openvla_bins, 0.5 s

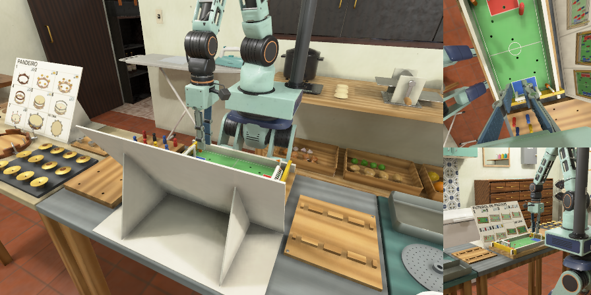R -55 -22 769, -1 87 49, -43 44 -79, 26. Base. Camera 1296, 1 -86 -50

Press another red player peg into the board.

72 102 176 128 128 128 48 128 128 128
